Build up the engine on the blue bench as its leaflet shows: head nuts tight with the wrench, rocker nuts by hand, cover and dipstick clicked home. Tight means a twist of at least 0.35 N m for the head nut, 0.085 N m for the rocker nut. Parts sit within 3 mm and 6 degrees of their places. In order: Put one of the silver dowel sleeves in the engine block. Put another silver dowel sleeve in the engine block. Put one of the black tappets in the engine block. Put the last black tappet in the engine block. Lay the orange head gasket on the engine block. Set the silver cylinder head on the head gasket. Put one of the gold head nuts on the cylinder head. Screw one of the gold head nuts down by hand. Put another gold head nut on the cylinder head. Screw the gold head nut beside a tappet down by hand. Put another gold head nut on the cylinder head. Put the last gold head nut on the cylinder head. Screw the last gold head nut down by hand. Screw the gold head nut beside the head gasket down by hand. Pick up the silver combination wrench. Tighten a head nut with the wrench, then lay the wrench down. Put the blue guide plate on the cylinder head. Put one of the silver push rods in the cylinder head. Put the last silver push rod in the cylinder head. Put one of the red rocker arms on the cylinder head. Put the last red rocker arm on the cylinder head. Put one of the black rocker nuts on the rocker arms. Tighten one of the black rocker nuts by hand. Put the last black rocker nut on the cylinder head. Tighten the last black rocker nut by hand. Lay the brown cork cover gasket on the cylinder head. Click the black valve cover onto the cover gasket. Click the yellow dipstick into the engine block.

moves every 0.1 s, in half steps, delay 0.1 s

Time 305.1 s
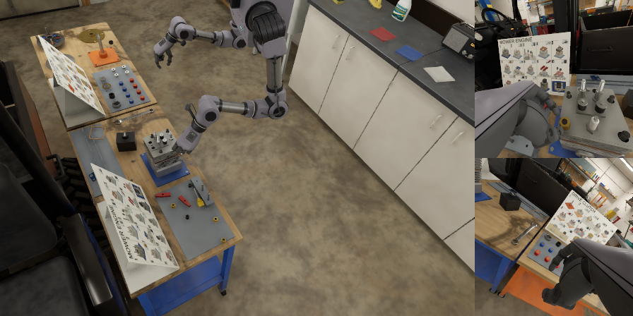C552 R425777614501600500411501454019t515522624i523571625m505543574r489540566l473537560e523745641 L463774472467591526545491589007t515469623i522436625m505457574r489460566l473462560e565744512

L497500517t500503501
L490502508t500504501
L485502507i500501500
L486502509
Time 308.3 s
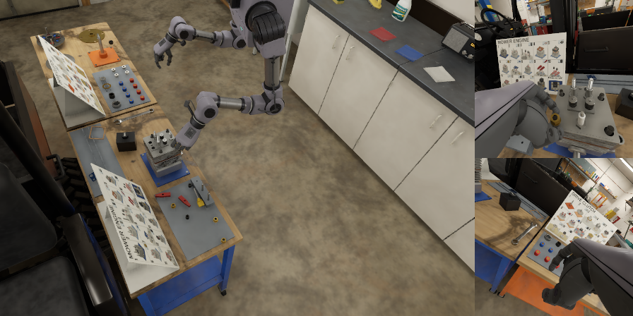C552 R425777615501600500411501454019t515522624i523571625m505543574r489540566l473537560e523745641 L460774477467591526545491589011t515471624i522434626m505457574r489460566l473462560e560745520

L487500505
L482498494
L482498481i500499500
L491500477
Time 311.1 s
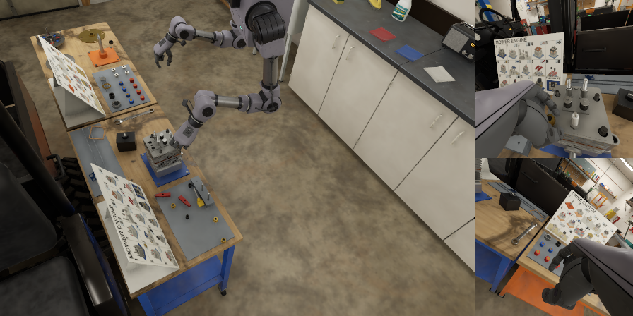C552 R425777615501600500411501454019t515522624i523571625m505543574r489540566l473537560e523745641 L458774478467591526545491589009t515471624i522438625m505457574r489460566l473462560e557746522

L502500481
L510500488i500499500
L511500494
L513500493
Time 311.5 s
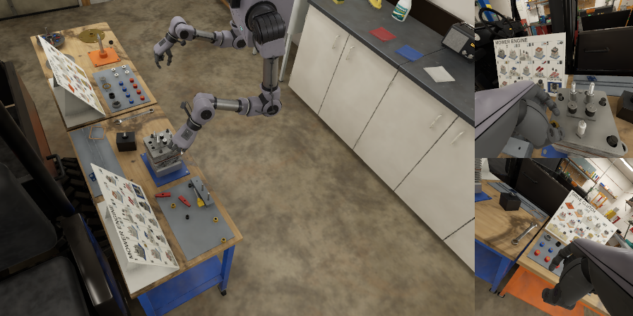C552 R425777615501600500411501454019t515522624i523571625m505543574r489540566l473537560e523745641 L457774474467591527545490589012t516473624i522436625m505457574r489460566l473462560e558745517

L510500492t499498500
L508500488
L507500486t499497500
L512500487t499495499
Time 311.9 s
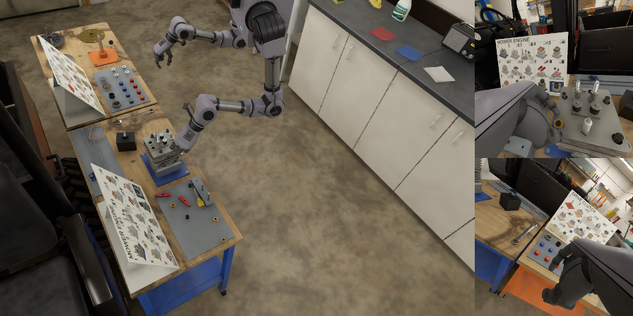C552 R425777615501600500411501454019t515522624i523571625m505543574r489540566l473537560e523745641 L460774473467591527545491589013t515475625i522436625m505457574r489460566l473462560e561745515

L513498493
L507498503t500493499
L495500513
L490502519t501500500
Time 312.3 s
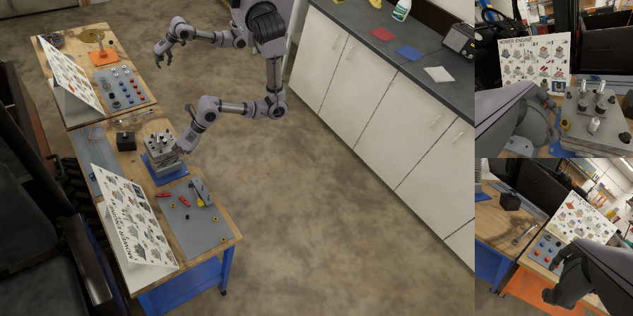C552 R426777614501600500411501454019t515522624i523571625m505543574r489540566l473537560e523745641 L462774471467591526545491589009t514470624i522436625m505457574r489460566l473462560e564744512

L490500519t501502500
Lt502502500
hold
Lt500501500
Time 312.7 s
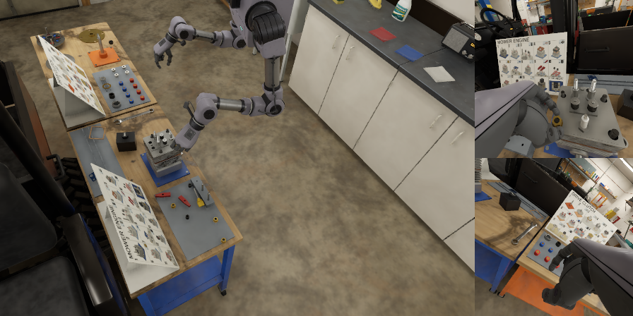C552 R425777615501600500411501454019t515522624i523571625m505543574r489540566l473537560e523745641 L460774475467591526545491589010t515471624i522436625m505457574r489460566l473462560e561745517

hold
hold
L508500498
L518500496
L522500495
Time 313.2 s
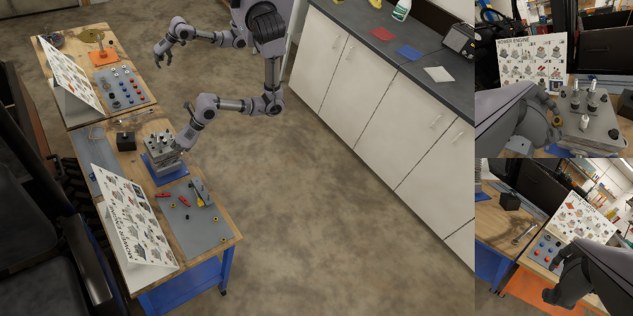C552 R425777615501600500411501454019t515522624i523571625m505543574r489540566l473537560e523745641 L460774474467591526545491589011t515472624i522436625m505457574r489460566l473462560e561745517

L518500496
L507500503i500501500
L496500509
L488500511
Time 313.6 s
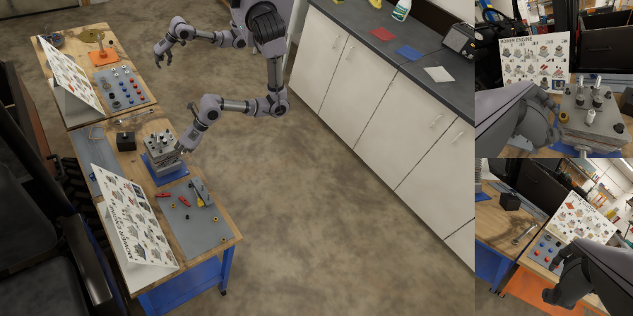C552 R425777615501600500411501454019t515522624i523571625m505543574r489540566l473537560e523745641 L464774474467591526545491589011t515472624i522435625m505457574r489460566l473462560e566744515

L485500507
L486502509i500502500
L486502511
L491502514
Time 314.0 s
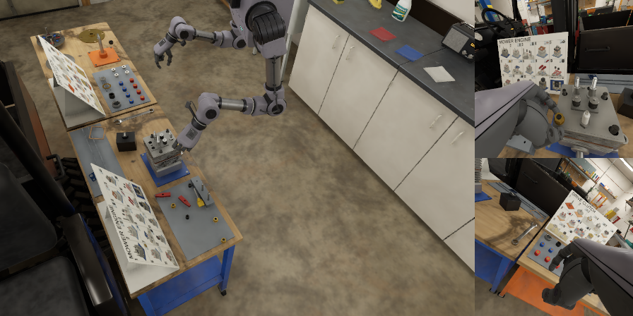C552 R425777614501600500411501454019t515522624i523571625m505543574r489540566l473537560e523745641 L462774475467591526545491589012t515472624i522433626m505457574r489460566l473462560e562745518

L493500514i500504499
L492500510i500504499
L487500505
L480500494
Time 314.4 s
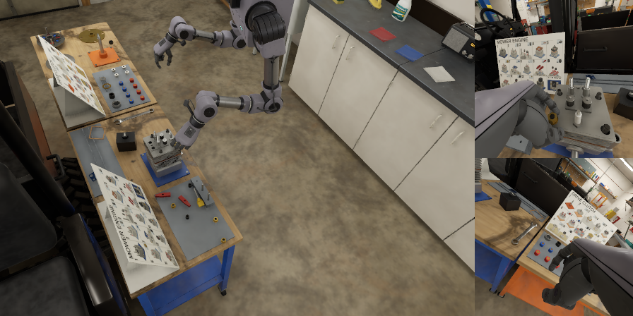C552 R425777615501600500411501454019t515522624i523571625m505543574r489540566l473537560e523745641 L460774478467591526545491589011t515472624i522435626m505457574r489460566l473462560e559745522

L480500484i500500501
L491500479i500499500
L503498483i500498500
L512500487
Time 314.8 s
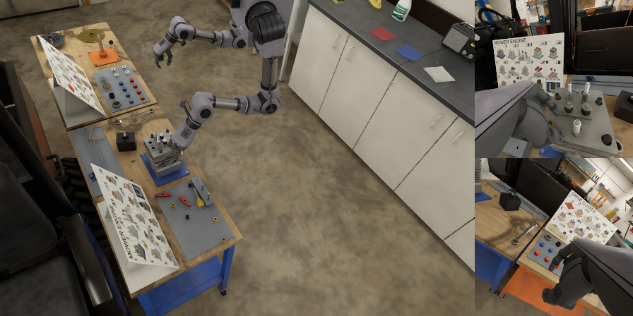C552 R425777615501600500411501454019t515522624i523571625m505543574r489540566l473537560e523745641 L456774475467591527545491589010t515472624i522437626m505457574r489460566l473462560e556746519

L513500493
L511500494
L510500492t500498500
L510500490
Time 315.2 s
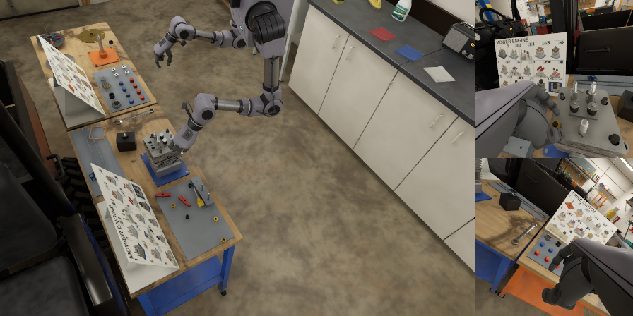C552 R425777615501600500411501454019t515522624i523571625m505543574r489540566l473537560e523745641 L458774474467591527545491589012t515474625i522435625m505457574r489460566l473462560e559745516

L510498488t499496499
L512498487t499495499
L515498493t499493499
L517500504
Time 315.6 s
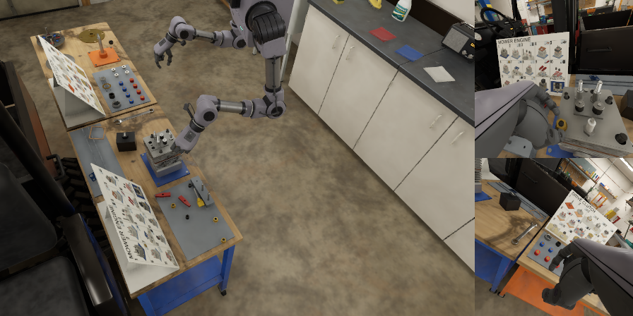C552 R425777615501600500411501454019t515522624i523571625m505543574r489540566l473537560e523745641 L461774472467591526545491589013t514474625i522435625m505457574r489460566l473462560e562744513

L518502517t501498500
L509502521t501501500
L497500517t500502500
L488500511t500502500
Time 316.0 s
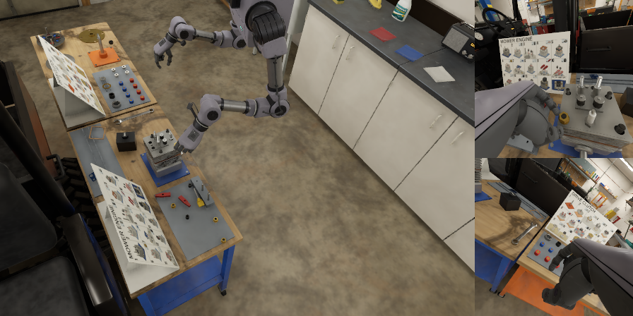C552 R426777615501600500411501454019t515522624i523571625m505543574r489540566l473537560e523745641 L464774474467591526545491589009t515470624i522435625m505457574r489460566l473462560e565744515

L487500507i500502500
L488502509
L488502511i500503500
L490502512i500504499
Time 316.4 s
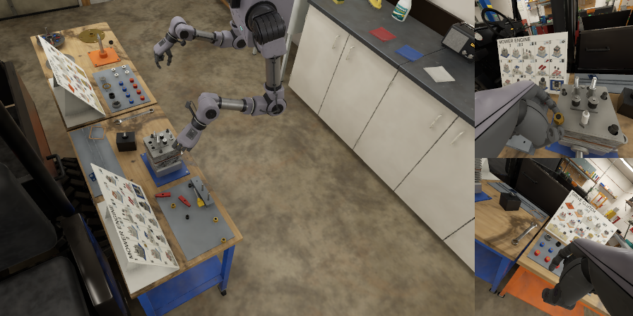C552 R425777614501600500411501454019t515522624i523571625m505543574r489540566l473537560e523745641 L462774475467591526545491589012t515471624i522433626m505457574r489460566l473462560e562745519

L493500514i500505499
L492500510
L487500507i500504499
L484500493
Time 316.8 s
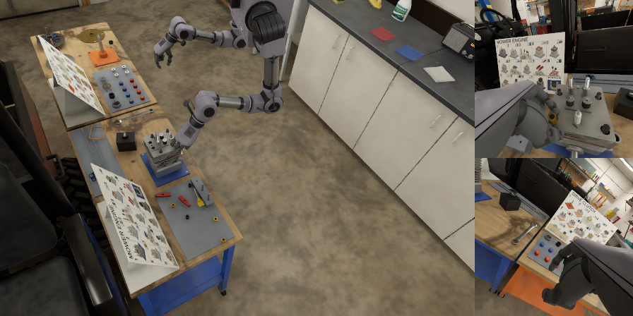C552 R425777615501600500411501454019t515522624i523571625m505543574r489540566l473537560e523745641 L459774478467591526545491589010t515471624i522435626m505457574r489460566l473462560e559745522

L484500481i500499500
L491500477
L500500482
L510500490i500499500
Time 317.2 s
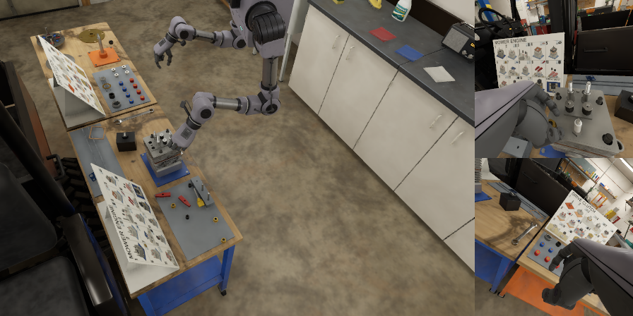C552 R425777614501600500411501454019t515522624i523571625m505543574r489540566l473537560e523745641 L457774475467591527545490589010t515472624i522437625m505457574r489460566l473462560e557746519

L513500493
L515500493
L512500491
L508500490t499497500
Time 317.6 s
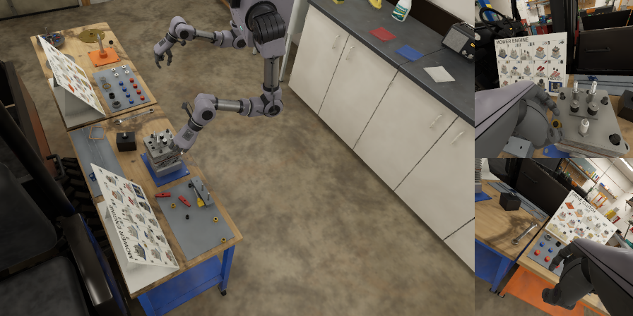C552 R425777615501600500411501454019t515522624i523571625m505543574r489540566l473537560e523745641 L459775473467591527545491589012t515474625i522436625m505457574r489460566l473462560e560745516

L507498486
L510498488t499495499
L515498493t500493499
L518500506
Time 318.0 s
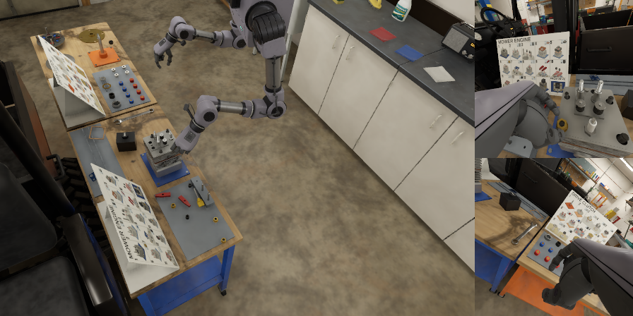C552 R425777615501600500411501454019t515522624i523571625m505543574r489540566l473537560e523745641 L461774471467591526545491589013t514474625i522436625m505457574r489460566l473462560e563744512

L518502519t501498499
L509500521t500501500
L497500517t500502500
L488500511
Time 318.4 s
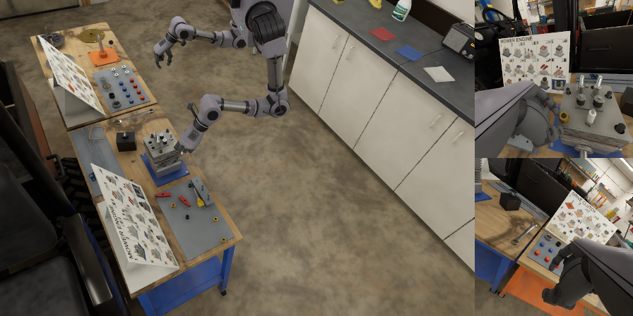C552 R426777615501600500411501454019t515522624i523571625m505543574r489540566l473537560e523745641 L464774474467591526545491589008t515469624i522436625m505457574r489460566l473462560e566744515

L485500507t500502500
L488502509i500502500
L488502511i500503500
L490502512
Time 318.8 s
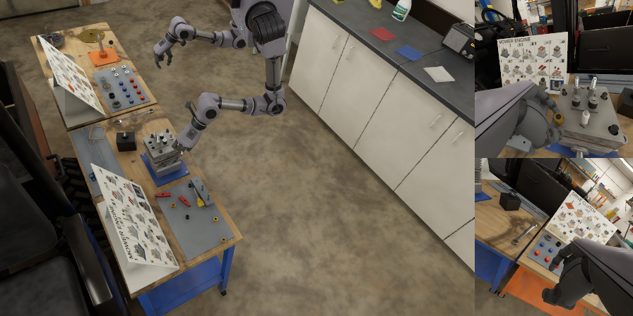C552 R425777614501600500411501454019t515522624i523571625m505543574r489540566l473537560e523745641 L462774475467591526545491589012t515472624i522433626m505457574r489460566l473462560e562745518

L493500514i500505499
L492500510i500504499
L487502507i500504499
L482502494
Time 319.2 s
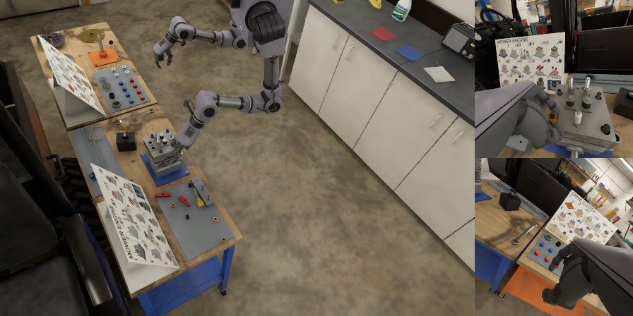C552 R425777615501600500411501454019t515522624i523571625m505543574r489540566l473537560e523745641 L460774478467591526545491589011t515472624i522435626m505457574r489460566l473462560e559745522

L482500481i500500501
L491498477i500498500
L503498483i500498500
L510500490
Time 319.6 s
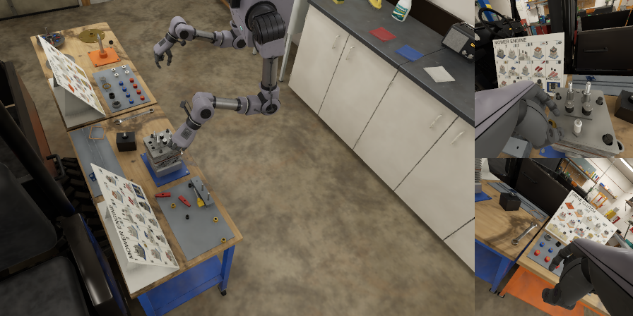C552 R425777614501600500411500454019t515522624i523571625m505543574r489540566l473537560e523745641 L456774475467591526545491589010t515472624i522437626m505457574r489460566l473462560e557746519

L513500493
L513500493t500498500
L512500491
L510498490t500497500
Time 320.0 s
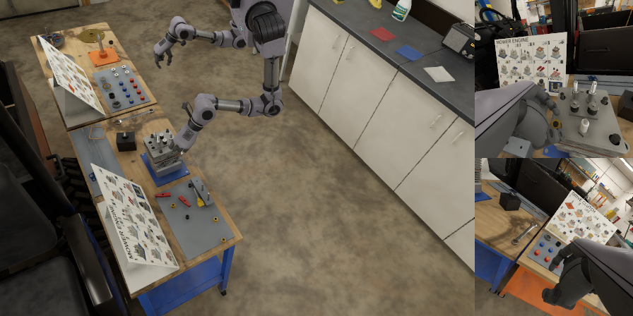C552 R425777615501600500411501454019t515522624i523571625m505543574r489540566l473537560e523745641 L459775474467591526545491589012t515474624i522436625m505457574r489460566l473462560e560745516

L508498488t500496500
L510500488
L512500491t501494499
L509500496t501495499
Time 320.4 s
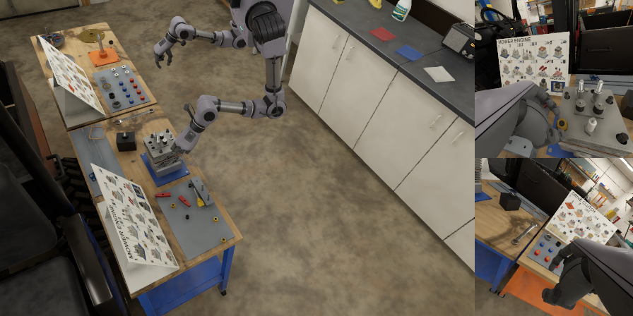C552 R425777615501600500411501454019t515522624i523571625m505543574r489540566l473537560e523745641 L461774472467591526545491589012t514474625i522436625m505457574r489460566l473462560e563744513

Lt500498499
Lt500501500
Lt500502500
L500500502
L508500510
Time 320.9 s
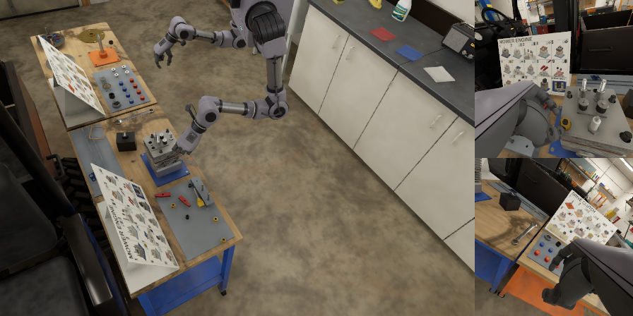C552 R425777615501600500411501454019t515522624i523571625m505543574r489540566l473537560e523745641 L462774471467591526545491589009t515470624i522436625m505457574r489460566l473462560e564744511

L514500517t500501500
L509500521
L497500517
L488500511
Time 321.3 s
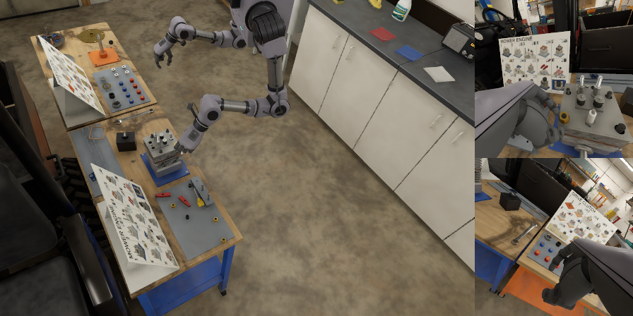C552 R426777615501600500411501454019t515522624i523571625m505543574r489540566l473537560e523745641 L464774474467591526545491589010t515471624i522435625m505457574r489460566l473462560e566744515

L485502507
L487502507i500503500
L488500511
L490500512
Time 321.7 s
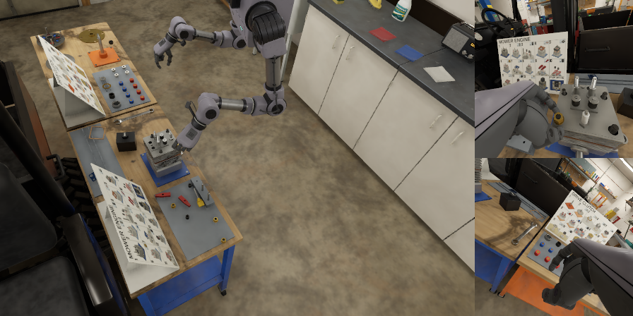C552 R425777614501600500411501454019t515522624i523571625m505543574r489540566l473537560e523745641 L461774475467591526545491589012t515472624i522433626m505457574r489460566l473462560e562745518

L493502514i500505499
L492502510
L487502507
L482500494i500503499
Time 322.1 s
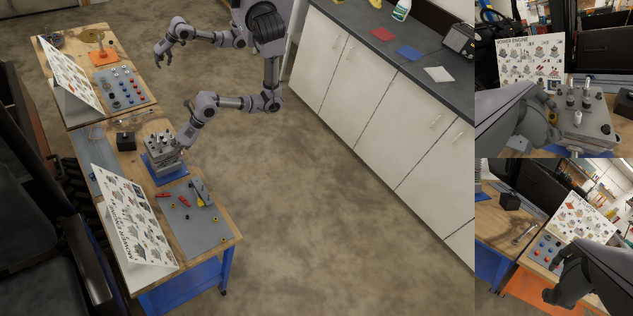C552 R425777615501600500411501454019t515522624i523571625m505543574r489540566l473537560e523745641 L459774478467591526545491589010t515472624i522435626m505457574r489460566l473462560e559745522

L482500481i500500499
L493500477i500498500
L502500481
L512500489
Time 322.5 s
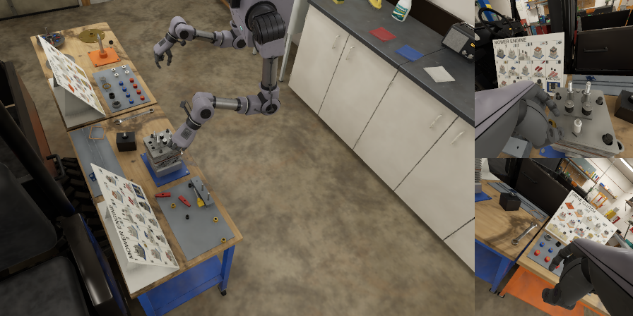C552 R425777614501600500411500454019t515522624i523571625m505543574r489540566l473537560e523745641 L456775475467591527545491589010t515472624i522437625m505457574r489460566l473462560e557746519

L513500493
L513500493
L510500492t499498500
L508498490t499497500
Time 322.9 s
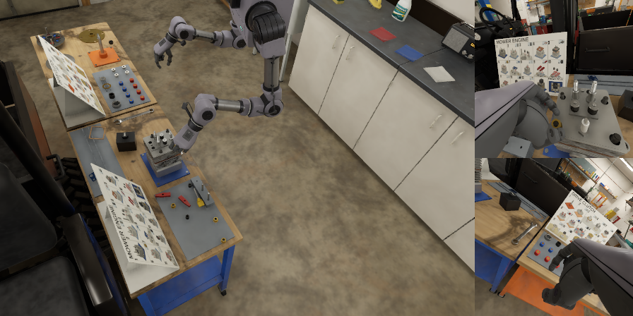C552 R425777615501600500411501454019t515522624i523571625m505543574r489540566l473537560e523745641 L459775473467591527545491589012t516474624i522436625m505457574r489460566l473462560e560745516

L508498488
L512498487t499495499
L515498493t500493499
L517500504
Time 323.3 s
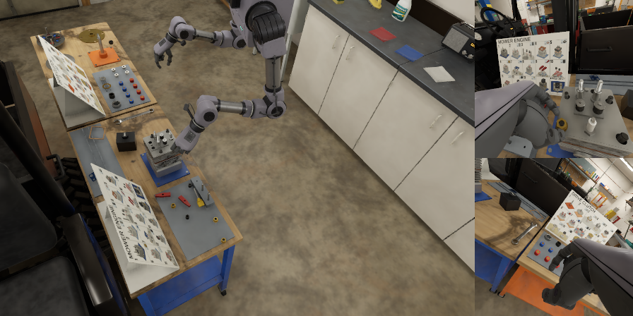C552 R425777615501600500411501454019t515522624i523571625m505543574r489540566l473537560e523745641 L461775472467591526545491589013t514474625i522436625m505457574r489460566l473462560e563744513

L518502519t500499500
L509502521t500502500
L497500517
L488500511
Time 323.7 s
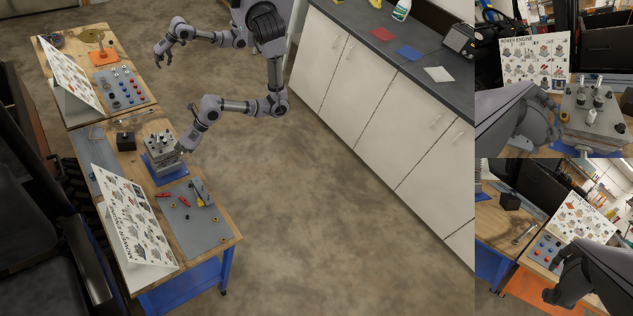C552 R426777615501600500411501454019t515522624i523571625m505543574r489540566l473537560e523745641 L464775474467591526545491589009t515470624i522436625m505457574r489460566l473462560e566744515

L486500509
L488502509
L488502511i500503500
L490502512i500504500
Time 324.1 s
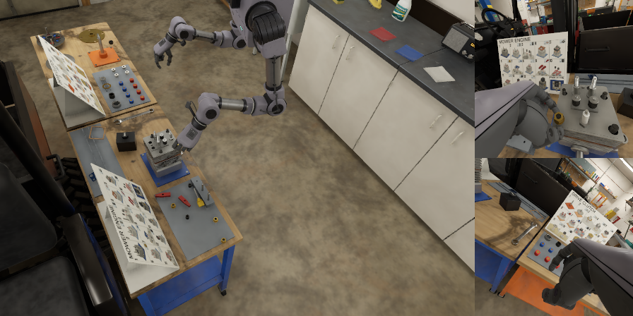C552 R425777614501600500411501454019t515522624i523571625m505543574r489540566l473537560e523745641 L462774475467591526545491589012t515472624i522433626m505457574r489460566l473462560e562745519

L491500514
L490500512i499505499
L487502507
L482500494i500503499
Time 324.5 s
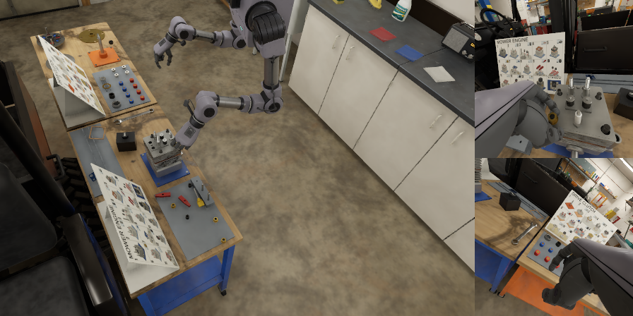C552 R425777615501600500411501454019t515522624i523571625m505543574r489540566l473537560e523745641 L459774478467591526545491589010t515472624i522435626m505457574r489460566l473462560e559745522

L482498481i500499500
L491498477
L500500482i500498500
L510502490
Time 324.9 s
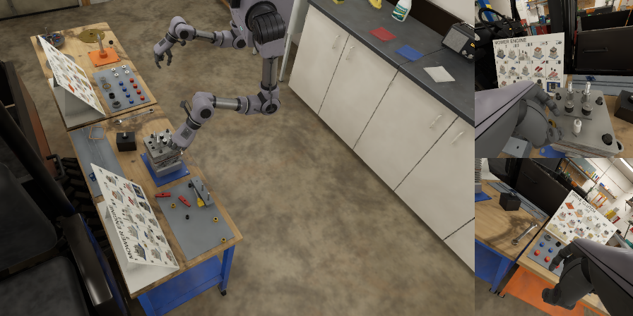C552 R425777614501600500411501454019t515522624i523571625m505543574r489540566l473537560e523745641 L456774475467591527545490589010t515472624i522437625m505457574r489460566l473462560e556746519

L513502495i500499500
L515500493
L512500491
L508500490t500498500
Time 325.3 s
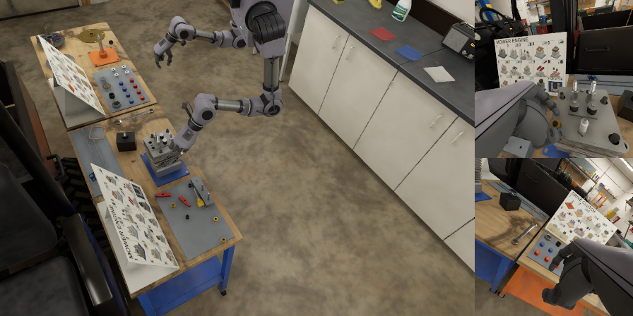C552 R425777615501600500411501454019t515522624i523571625m505543574r489540566l473537560e523745641 L459775474467591527545491589012t515473625i522436625m505457574r489460566l473462560e559745516

L508500488
L512498487t500496499
L515498493t499494499
L517500504t500494499
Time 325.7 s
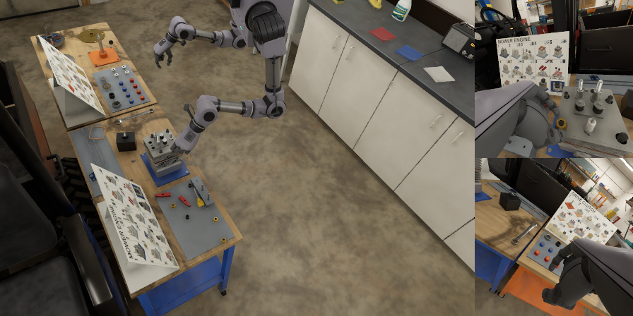C552 R425777615501600500411501454019t515522624i523571625m505543574r489540566l473537560e523745641 L461775472467591526545490589013t515475625i522435625m505457574r489460566l473462560e563744513

L518502519t500498500
L509500521t500501500
L497500517
L488500509t500502500
